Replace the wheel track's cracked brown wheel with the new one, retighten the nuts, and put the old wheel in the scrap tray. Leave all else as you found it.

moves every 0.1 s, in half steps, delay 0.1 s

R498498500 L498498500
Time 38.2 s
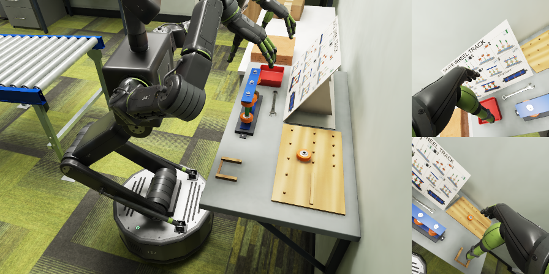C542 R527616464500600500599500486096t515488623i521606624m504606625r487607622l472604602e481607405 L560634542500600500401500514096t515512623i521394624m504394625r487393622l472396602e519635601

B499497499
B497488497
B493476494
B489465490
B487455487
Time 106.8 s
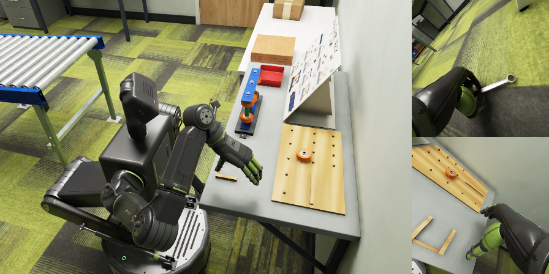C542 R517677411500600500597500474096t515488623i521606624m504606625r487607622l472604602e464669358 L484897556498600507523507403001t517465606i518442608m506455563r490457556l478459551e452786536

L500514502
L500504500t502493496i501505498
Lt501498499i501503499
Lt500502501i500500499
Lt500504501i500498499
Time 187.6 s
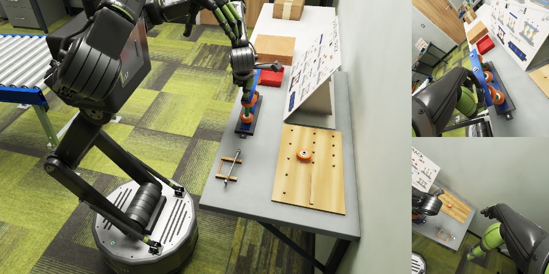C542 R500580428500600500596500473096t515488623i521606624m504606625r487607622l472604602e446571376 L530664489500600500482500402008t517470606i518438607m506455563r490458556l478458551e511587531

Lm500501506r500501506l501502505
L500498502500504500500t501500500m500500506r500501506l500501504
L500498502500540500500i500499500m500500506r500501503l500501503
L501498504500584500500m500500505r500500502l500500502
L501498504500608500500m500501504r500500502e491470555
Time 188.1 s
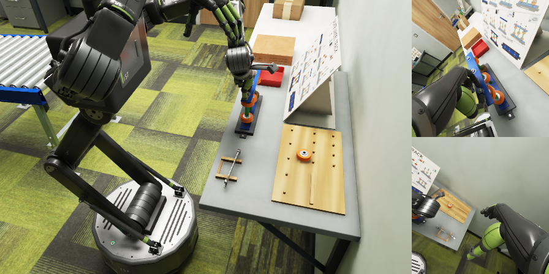C542 R500580428500600500596500473096t515488623i521606624m504606625r487607622l472604602e446571376 L530664489500600500461500408010t517471606i518435607m506456571r490460562l478460555e511586532

L501498504498616500500m500500502r500500502l500500502
L502498502498616500500m500500502r500500502
L502498500500616500500m500500501r500500502l500500502e484494595
L502498500500616500500e477498604
L502498498500614500500
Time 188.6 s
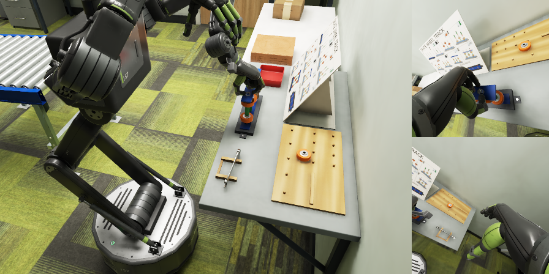C542 R500580428500600500596500473096t515488623i521606624m504606625r487607622l472604602e446571376 L531664489500600501400500491010t517471606i518435607m506456574r490460565l478460558e508581552

L500498498498606500500e471512592
L500498500498594500500l501501501
L500498498498584500500e477492541
L500498498498568502500e482476511
L502496498498552502500
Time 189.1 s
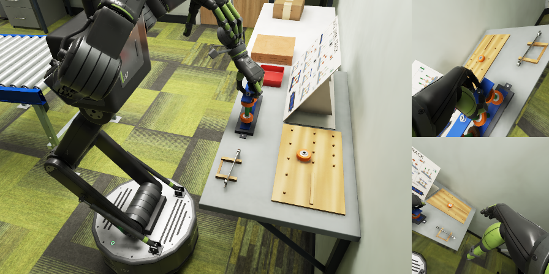C542 R500580428500600500596500473096t515488623i521606624m504606625r487607622l472604602e446571376 L531665489500600501431499573010t517471606i518435607m506456574r490460566l479461560e501582573

L500496498500546500500
L500496498500546500500e504524515
L500498500500550500500e511566532
L498500502500556500500e514592537
L496498499498562500500e517596521
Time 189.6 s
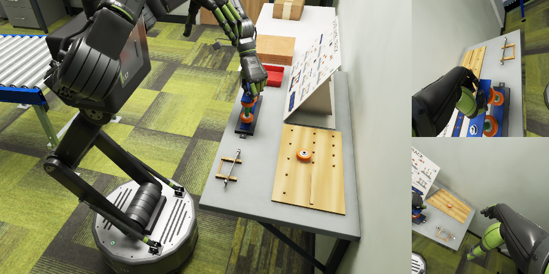C542 R500580428500600500596500473096t515488623i521606624m504606625r487607622l472604602e446571376 L532664488500600501470499595010t517471606i518435607m506456574r490460566l479461560e501585576

L496498499498564500500e517590505
L496498497500574500500e523590483
L498498498500592500500
L496500497500608500500
L496498497500616498500
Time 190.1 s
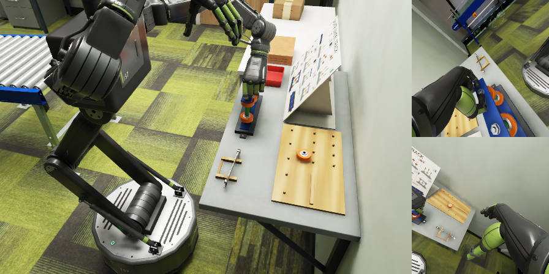C542 R500580428500600500596500473096t515488623i521606624m504606625r487607622l472604602e446571376 L531664488500600500541500591010t517471606i518435607m506456574r490460566l479461560e506608575

L494498497500618498500
L494496497500618500500e530498391
L494496499502616500500e519484394
L496496501502616498500
L495498503503618496500e505462410
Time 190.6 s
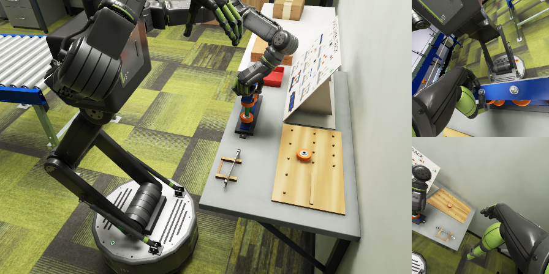C542 R500580428500600500596500473096t515488623i521606624m504606625r487607622l472604602e446571376 L530665488499600499600501506010t517471606i518435607m506456574r490460566l479461560e515610549

L497498504503618496500e499446421
L501494504503596496500e495452444
L500496502502550498500
hold
hold
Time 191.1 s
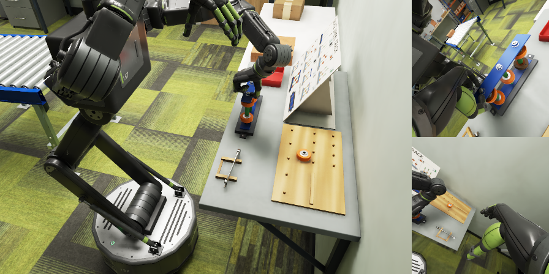C542 R500580428500600500596500473096t515488623i521606624m504606625r487607622l472604602e446571376 L529664488499600500576500435010t517471606i518435607m506456574r490460566l479461560e515602533

L501498504500500498500
Lt500495500i500504500
hold
Li500504500
Li500504500
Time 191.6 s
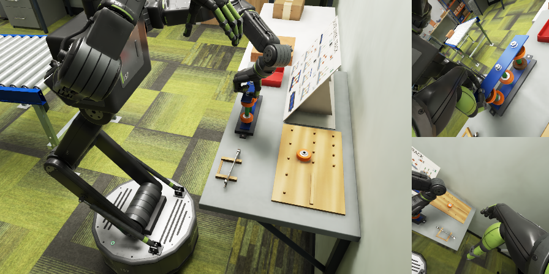C542 R500580428500600500596500473096t515488623i521606624m504606625r487607622l472604602e446571376 L530664488500600500576500435005t517467606i518438607m506456574r490460566l479461560e515602533

Lt500501499i500501499
Lt501499498i501503498m500500498r500500498l500499498
Lt501496497i501504497m500500497r500500497l500500497
Lt501493498i501506498m500500497l501500497
Lm500500497r500500497l501500498
Lt500494498i501506498m500500497r500500497l501499498
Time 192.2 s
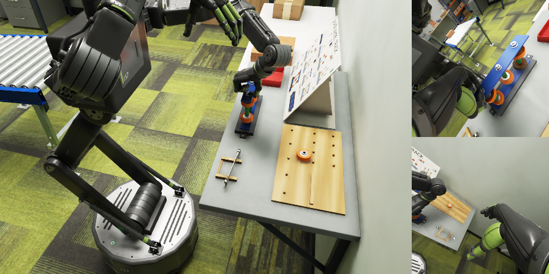C542 R500580428500600500596500473096t515488623i521606624m504606625r487607622l472604602e446571376 L530664488500600500576500435002t518466605i519442606m506456571r490460563l479461557e515602533

L498500500500478500500t500493498m500500497l500500498
L498500498500434500500t500493497i501507497m500500497r500500497l500500498e500508522
L499502496498400500500m500500497l500500498
L501502496498386500500m500500497r500499497l500499498e500508565
L500502498498382500500
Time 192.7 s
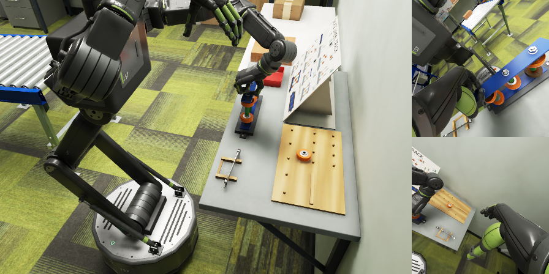C542 R500580428500600500596500473096t515488623i521606624m504606625r487607622l472604602e446571376 L530664488501600500596500472002t518466606i518442607m506456567r491460559l479460554e515603538

L500500498500382500500m500499497l500499498e486496595
L498500498500382500500r499499499
L498500500498382500500e471486603
L498500500498384500500
L498500500498388500500r500499499l500499500e463470579
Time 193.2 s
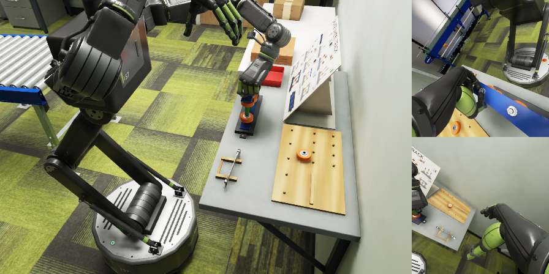C542 R500580428500600500596500473096t515488623i521606624m504606625r487607622l472604602e446571376 L532664487501600501569499572002t518466606i519442607m507455563r490458557l479459551e511601563

L496500499498398500500
L494500497498418500500
L494500497498434500500e480448509
L494500497500440500500
L494500497500444500500e485416469
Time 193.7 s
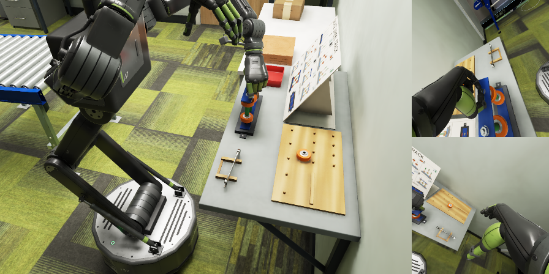C542 R500580429500600500596500473096t515488623i521606624m504606625r487607622l472604602e446571376 L532664488500600500491500600002t517466606i519442607m507455563r490458556l478458551e502590576

L494500497500450500500e485414457
L494500497500456500500e488438460
L492500497502460500500e497476479
L494500497502462500500e506510501
L494500497500460498500e510534514
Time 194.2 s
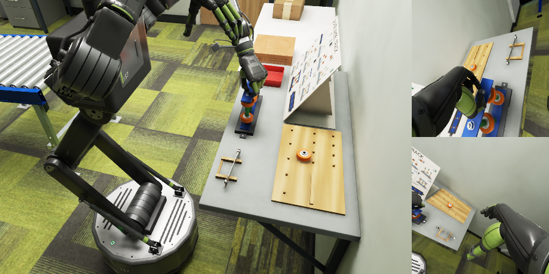C542 R500580428500600500596500473096t515488623i521606624m504606625r487607622l472604602e446571376 L532664489500600500448500586002t516466606i518442607m507455563r490458556l478458551e499574570

L494502497500448498500e517554517
L494502497500424500500e528566501
L496500497500404500500
L494500497500392498500
L494500497502384498500t503493497r500499499
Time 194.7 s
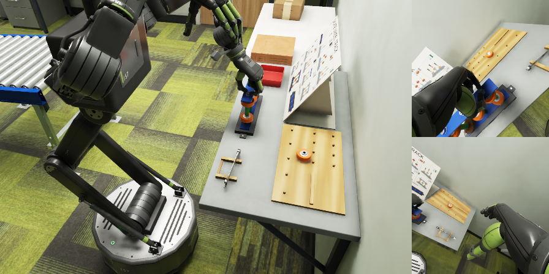C542 R500580429500600500596500473096t515488623i521606624m504606625r487607622l472604602e446571376 L532664489499600500409499541002t516466606i518442607m507455563r490458556l478458551e504586570

L494500497502382500500e533498388
L494500497500382498500
L495502495502384498500e515502393
L497502495502384500500
L497500495502382500500e505514420
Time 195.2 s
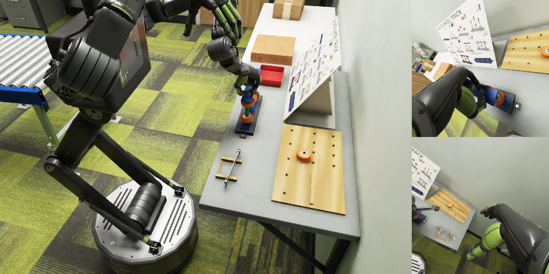C542 R500580428500600500596500473096t515488623i521606624m504606625r487607622l472604602e446571376 L531664490500600500421500439002t517466606i518442607m507455563r490457556l478458551e511586544

L497500495500392500500t502495498i501505498e499504431
L497500495500436500500t500499499i500502499
Lt500502500i500499500
Lt500505501i500497500
L498500500500500500500t500506501i500496500
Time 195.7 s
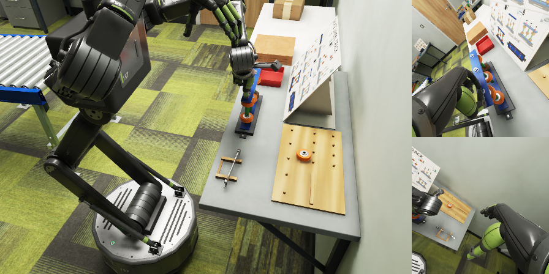C542 R500580428500600500596500473096t515488623i521606624m504606625r487607622l472604602e446571376 L530664489500600500481500402002t517465605i518441607m507455563r490457556l478458551e511587532

hold
Lt500501500i500498500m500500501r500501501l500500501
Li499498500m500501505r500502504l501502503
L500498502500512500500t500500501m500502507l501503504
L501498504500554500500m500502508r500502506l500501504e495482515
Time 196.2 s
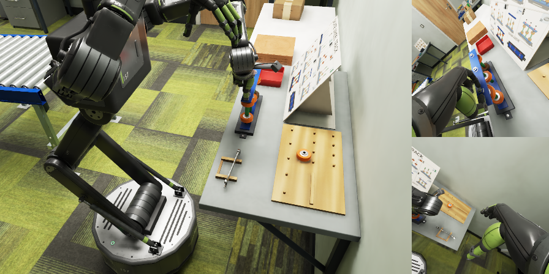C542 R500580428500600500596500473096t515488623i521606624m504606625r487607622l472604602e446571376 L530664489500600500481500402010t517471606i518436607m507456564r490458557l478459552e512587531

L501498506500594498500m500500506r500500504l500501503
L499498504500612500500m500499504r500500502
L500498502500616500500r500500502l500500502e490478573
L502496502500616500500r500501503l500500502
L502496500500616500500m500500501r500500502e482494600
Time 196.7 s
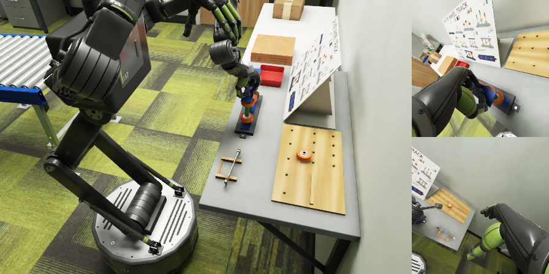C542 R500580428500600500596500473096t515488623i521606624m504606625r487607622l472604602e446571376 L531664489500600500416500446010t517471607i517435608m507457573r490459563l478461557e510582543

L502498500500616500500r500500502l501500502
L502498500498612500500e471510603
L502498500498600500500
L500496500498590500500
L500498498500578502500e478488533
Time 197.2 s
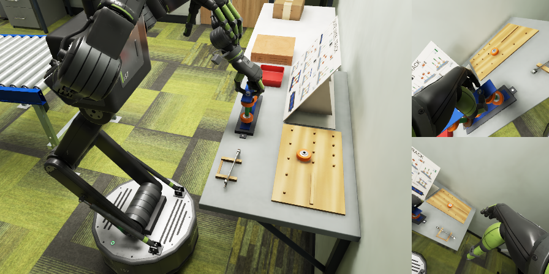C542 R500580428500600500596500473096t515488623i521606624m504606625r487607622l472604602e446571376 L531664489500600501411500546010t517471607i517435608m507457574r490460566l479461560e503582569

L500498498500562502500e485474506
L500496498498552500500
L500498498498548500500
L502498498500546500500e505534517
L500498498500550500500e513574531
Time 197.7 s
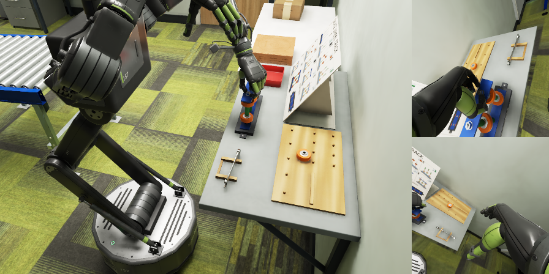C542 R500580428500600500596500473096t515488623i521606624m504606625r487607622l472604602e446571376 L531664488500600501451499587010t517471607i517435608m507457574r490460566l479461560e500579573

L498498500498558500500e515594533
L498498500498562500500e515594521
L498500500500564500500t500500499e518584499
L496500497502578500500e524588480
L494498497500596500500
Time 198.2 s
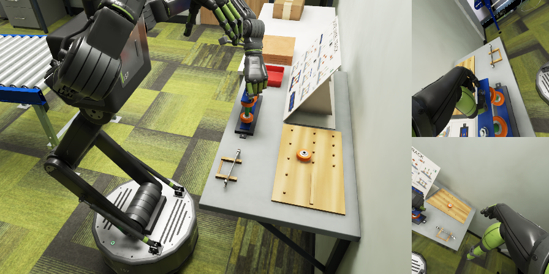C542 R500580428500600500596500473096t515488623i521606624m504606625r487607622l472604602e446571376 L532664488500600500502500600011t517471607i517435608m507457574r490460566l479461560e504600578

L494500497500610500500
L494496497500616498500
L494496497500618500500e536506392
L496498497500618500500e528492389
L496498499502618498500
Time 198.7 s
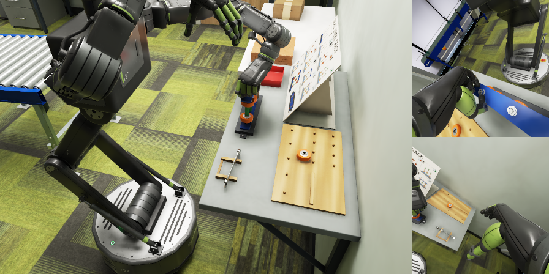C542 R500580428500600500596500473096t515488623i521606624m504606625r487607622l472604602e446571376 L531664487500600499585501552010t517471606i517435608m507457574r490460566l479461560e513612559

L496496501503616496500e510480404
L496496501503618496500e502452411
L497496504503616496500e498446425
L499496504502586498500e494456450
L499496504502540498500
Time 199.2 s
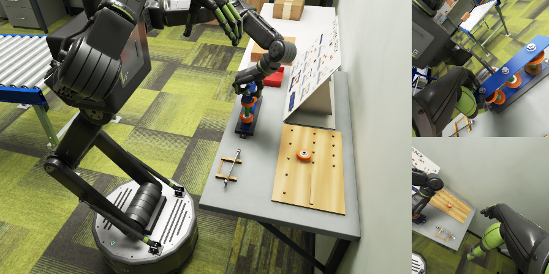C542 R500580428500600500596500473096t515488623i521606624m504606625r487607622l472604602e446571376 L530664487500600499586500449010t517471606i517435608m507457574r490460566l479461560e515604535

hold
hold
hold
hold
Lt500496500i500505500
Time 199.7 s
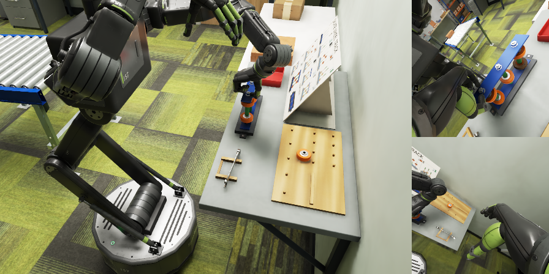C542 R500580428500600500596500473096t515488623i521606624m504606625r487607622l472604602e446571376 L530664488500600500576500435010t517471606i517435608m507457574r490460566l479461560e515601533

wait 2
Lt500498500i500504500
Lt500498500
Li500501500
Lt500501500i500501499
Lt501499499i501504498m500500499r500500499l500500499
Lt501496498i501507497m500500497r500500497l500500497
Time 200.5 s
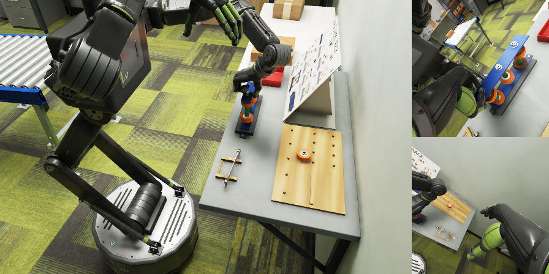C542 R500580428500600500596500473096t515488623i521606624m504606625r487607622l472604602e446571376 L530664488500600500576500435003t517467606i518440608m507457574r490460566l479461560e515601533

Lt501494497i502508496
L500498500500490500500m500500497r500500497l501500497
L500498500500448500500t500494497i501508496m500500497r500500497l501499498
L500498500500406500500m500500497l501499498e503516541
L500500500498386500500i501508496m500500497r500500497l500500498e502508563
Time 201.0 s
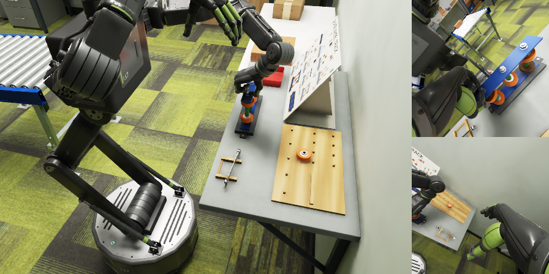C542 R500580428500600500596500473096t515488623i521606624m504606625r487607622l472604602e446571376 L530664487500600500590500456001t518466605i518442608m507457569r490460561l479460555e515602534

L500500500498384500500t501494498m500500497l500500498
L500498500498384500500m500500497r500500497l500500498e489500593
L500498500500384500500i501507497m500500497l500499498
L500498502500382500500t500495498i501506497m500500497r499499498e473488601
L498500502498384500500m500499498l500499499
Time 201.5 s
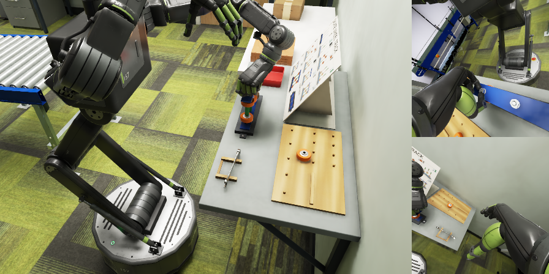C542 R500580428500600500596500473096t515488623i521606624m504606625r487607622l472604602e446571376 L531664487501600501580499559001t518466606i518443608m507456565r491460558l479459552e513603556

L498500502498388500500t501496498i501504498l500499499e461470587
L496500501498394500500t501497498m500499499r500499499
L494500499498412500500i500503498m500499500r500498499
L494498499498432500500m500500501e477450518
L494498497498440498500r500499501l500500501
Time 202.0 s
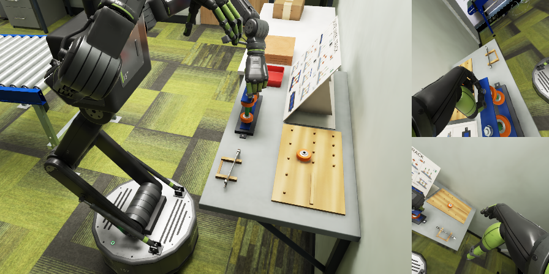C542 R500580429500600500596500473096t515488623i521606624m504606625r487607622l472604602e446571376 L532664488500600500499500600002t517466606i518443608m507455563r490458556l478458551e504594576

L494500497500442498500r500500501
L494500497500448498500t501496498i501504498
L494498497502456500500t501495498m500500499r500500499l500500499e488434460
L492500497502458500500i501505498e496468477
L492500497500458500500r500499499e502504498
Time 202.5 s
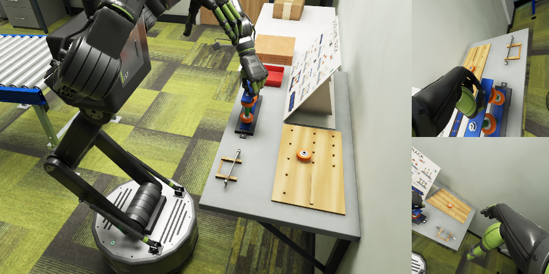C542 R500580428500600500596500473096t515488623i521606624m504606625r487607622l472604602e446571376 L532664489499600500453500588002t517466606i519443607m507455564r490458557l478458552e499576571

L494500497500460498500e510530512
L494500497502448498500i501504498e518552515
L496500499502424498500t503496498e528564501
L496500499500404498500
L496500499500392498500
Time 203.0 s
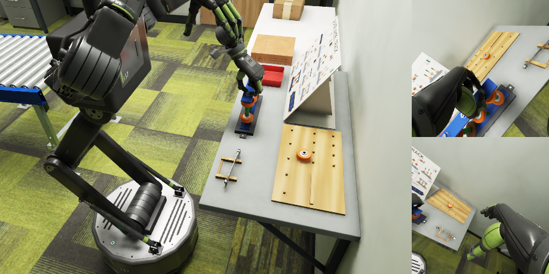C542 R500580429500600500596500473096t515488623i521606624m504606625r487607622l472604602e446571376 L532664489499600500413499550002t517466606i519443608m507455563r490457556l478458551e502585573

L494500497502386498500e537494397
L494500497502382498500
L494500497502382498500e525502386
L495500495502384500500e516500393
L495500495502384500500
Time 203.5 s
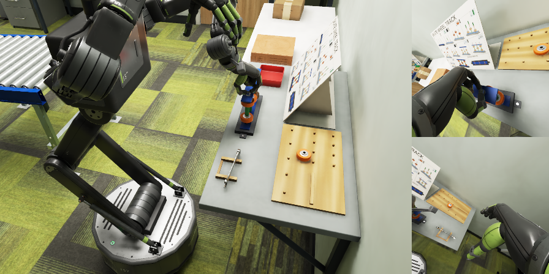C542 R500580428500600500596500473096t515488623i521606624m504606625r487607622l472604602e446571376 L531664490500600499415500448002t517466606i519442608m507455563r490457556l478458551e510586550

L497500495502384500500e507516420
L496502497502394500500t501497499i500504499e499504431
L496500497502436500500t500499500i500501500
L498500500502478500500t500502500i500499500
Lt500505502i500497500
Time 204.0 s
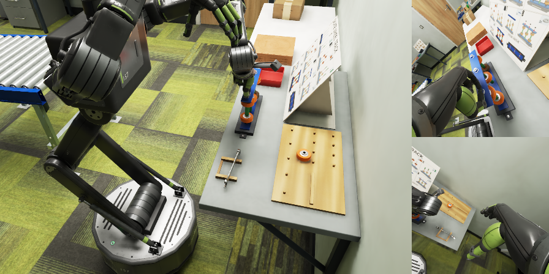C542 R500580428500600500596500473096t515488623i521606624m504606625r487607622l472604602e446571376 L530664489500600500481500402002t517466605i518441609m507455563r490457556l478458551e511587532

Lt500506502i500494499m500500501
Lt500504500i499494499m500501505r500500503l500500503
Lm500502507r500502506l501502505
Li499499500m500501507r500501504l500501503
L498498502500512500500m500500506r500502505l501502504
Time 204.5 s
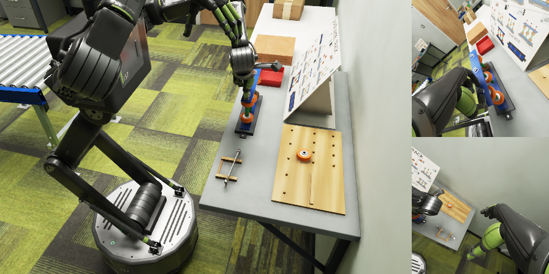C542 R500580428500600500596500473096t515488623i521606624m504606625r487607622l472604602e446571376 L530664489500600500481500402011t517472606i518434607m507457569r490458560l478460555e512587531

L500498502500554500500r500502504l501501504e495482517
L502496502500594500500
L501496504500612500500m499500501r500500502
L502498502500616500500t500500501l500500501e490478575
L502498502500616500500r500500501
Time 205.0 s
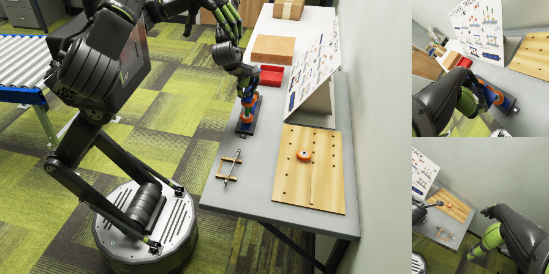C542 R500580428500600500596500473096t515488623i521606624m504606625r487607622l472604602e446571376 L531664489500600501422500437011t517472606i517435608m506457574r490460565l479461559e510583539

L502498500500616500500e482494600
L502498500498616500500
L500498500498614502500e469506604
L500498500500606500500
L500496498498596500500e472500558
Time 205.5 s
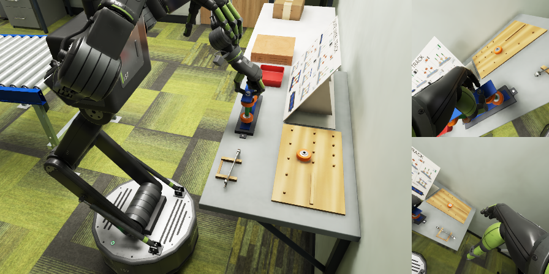C542 R500580428500600500596500473096t515488623i521606624m504606625r487607622l472604602e446571376 L531664489500600501408499539011t517472607i517435608m506457574r490460566l479461559e505582565

L500498498498580502500e479484529
L502496498498562500500
L502496498498552500500
L500498500500548500500e500516512
L500498500500548500500e508552526
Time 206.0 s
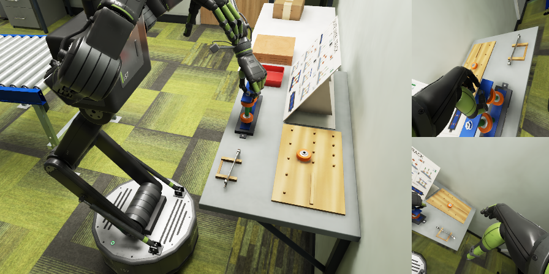C542 R500580428500600500596500473096t515488623i521606624m504606625r487607622l472604602e446571376 L532664488500600501450500587011t517472607i517435608m506457574r490460566l479461559e500579573

L498498500500554500500e513582533
L498498500498560500500e514592527
L496500499500562500500e516592511
L496498497500568500500e519584493
L496498497500586500500e528578466
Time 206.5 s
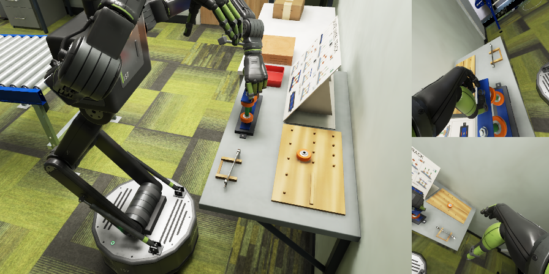C542 R500580428500600500596500473096t515488623i521606624m504606625r487607622l472604602e446571376 L531664488500600501501499600011t517472607i517435608m506457574r490460566l479461559e503598579

L496500497500604500500
L496500497500614500500
L494498497500616500500
L494498497500616498500e534498394
L494496499502618498500e524484390
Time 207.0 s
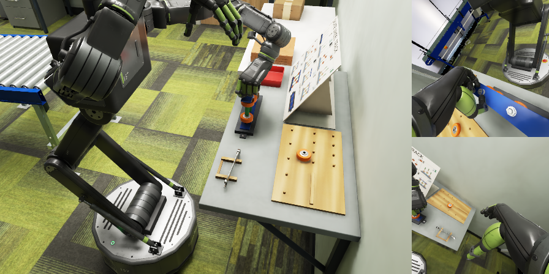C542 R500580428500600500596500473096t515488623i521606624m504606625r487607622l472604602e446571376 L531664488500600499584501555011t517472607i517435608m506457574r490460566l479461559e512612562

L496496501502618498500
L496498501502618498500e508468402
L495498503503618496500e502448415
L497494504503610496500e495440430
L499496504502568498500
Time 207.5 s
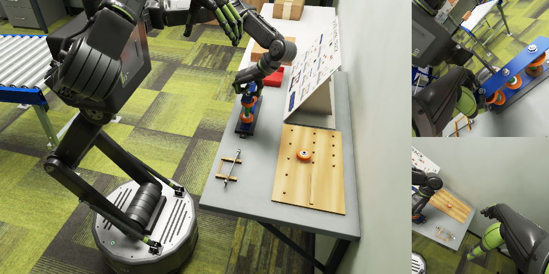C542 R500580428500600500596500473096t515488623i521606624m504606625r487607622l472604602e446571376 L530664488499600499587500451011t517472607i517435608m506457574r490460566l479461559e515605537

L501496504502524498500
hold
hold
L500498502500500498500
hold
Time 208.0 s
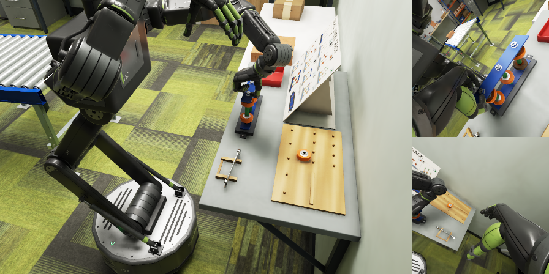C542 R500580428500600500596500473096t515488623i521606624m504606625r487607622l472604602e446571376 L530664488499600500576500435011t517472607i517435608m506457574r490460566l479461559e515601533

Lt500495500i501505500
hold
Li500505500
Li500504500
Lt500499500
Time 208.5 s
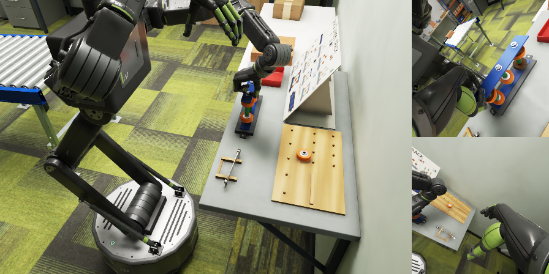C542 R500580428500600500596500473096t515488623i521606624m504606625r487607622l472604602e446571376 L530664488500600500576500434004t517467607i518439608m506457574r490460566l479461559e515601533

Lt500502499i500501499
Lt501499498i501504498m500499498r500499498l500500498
Lt501495496i501506496m501500497r500500497
L498498500500474500500m501500497l501500497e499498504
L500498500500428500500t500494498i501508497m500500497r500500497
L500498500498396500500m500500497r500500497l501499497e504512549
L500500500498386500500t500494498m500500497r500500497
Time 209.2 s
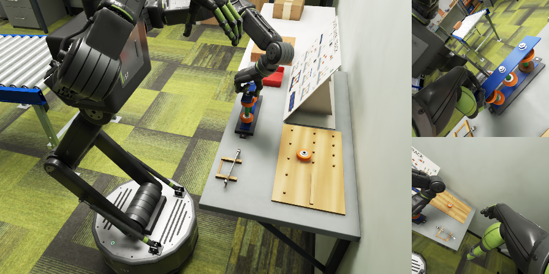C542 R500580428500600500596500473096t515488623i521606624m504606625r487607622l472604602e446571376 L530664488500600500589500455002t518466605i518442607m507457570r490460563l479461557e515601535

L500500500500384500500m500500497r500500497l500500498e492502586
L500500500500382500500m500500497r500500497l500500498
L500500502498382500500t500495498i501506497m500500497l500500498e480490600
L500500502498384500500i501505497r500499498l500499498
L500500502498386500500t501496498m500499498e465478591
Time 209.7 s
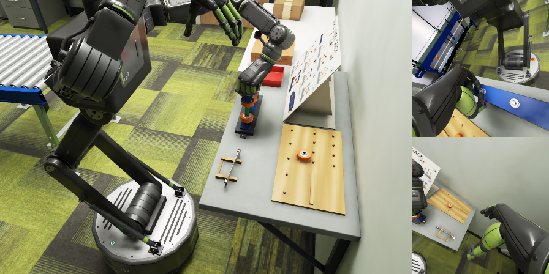C542 R500580428500600500596500473096t515488623i521606624m504606625r487607622l472604602e446571376 L531664487501600501581499558001t517466606i518443608m507457565r491460558l479460553e512601558

L500500502498390500500l500499499
L498500502498400500500t501497498i501504498m500499499r499499499l500499499e465454553
L496500499498418500500m500499499
L496498499500430498500r499499499
L494500497500436498500i501505498r500498499e479418478
